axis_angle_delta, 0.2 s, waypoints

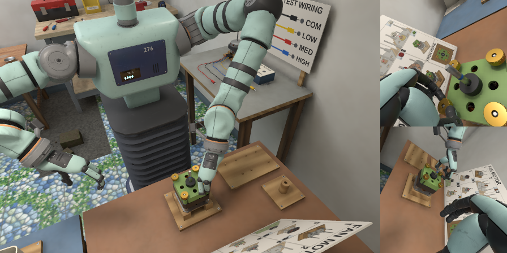R 423 -252 212, 0 0 -100, 51 86 0, 65, tips 12 1 104, 20 78 105, 5 79 105. L 508 30 113, 0 1 -100, -72 69 0, 7, tips 19 -25 90, 15 -53 92, 5 -36 55. Base. Camera 833 -146 664, -69 30 -66, 43 90 -5

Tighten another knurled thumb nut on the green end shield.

right position: 0.0 -0.1 0.0; gripper: 6.5; thumb: 0.0 0.0 0.0; index: 0.0 0.1 0.0; middle: 0.0 0.0 0.0
left position: 0.0 -0.1 -0.2; rotation: 0.00 0.00 -1.00 20.2; gripper: 0.0; thumb: -0.2 -1.9 -1.0; index: 0.5 2.0 -1.5; middle: 0.0 0.0 -0.2
base: 0.0 0.0 0.0
